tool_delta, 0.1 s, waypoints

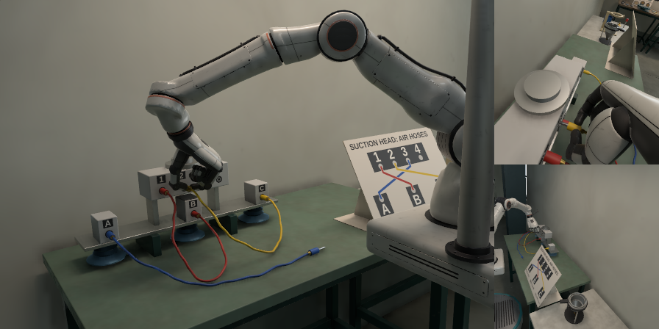R -175 319 1147, -34 93 17, 82 20 54, 0, tips 24 50 154, 26 79 156, 9 64 89, -14 61 79, -32 59 72. Base. Camera 490, -1 21 98, 100 4 0

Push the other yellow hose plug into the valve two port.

R510500503500500500499t505525487i505478486m500500500r500500500l501500499 B500500500
